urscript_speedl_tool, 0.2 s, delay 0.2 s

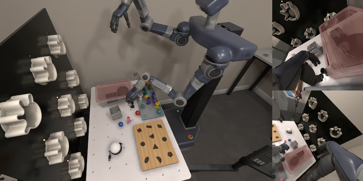R -101 311 897, 0 100 0, -75 0 -66, 96, tips 15 -12 123, 21 106 124, 4 106 125, -13 107 122, -28 104 102. L -56 791 687, 0 100 0, 87 0 50, 33, tips 15 -23 124, 23 -71 125, 6 -71 126, -10 -40 67, -21 -39 60. Base. Camera 881, -2 70 71, 100 3 0

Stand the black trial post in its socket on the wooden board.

speedl(in_tool([0.000, 0.000, 0.000, 0.00, 0.00, 0.00]), a=5) # right
rq_move(0) # right
set_thumb([0.000, 0.000, 0.000]) # right
set_index([0.000, 0.000, 0.000]) # right
set_middle([0.000, 0.000, 0.000]) # right
set_ring([0.000, 0.000, 0.000]) # right
set_little([0.000, 0.000, 0.000]) # right
speedl(in_tool([0.000, 0.000, 0.100, 0.00, 0.00, 0.00]), a=5) # left
rq_move(167) # left
set_thumb([0.000, 0.000, 0.000]) # left
set_index([0.000, 0.000, 0.000]) # left
set_middle([0.000, 0.000, 0.000]) # left
set_ring([0.000, 0.000, 0.000]) # left
set_little([0.000, 0.000, 0.000]) # left
set_base([0.000, 0.000, 0.00])
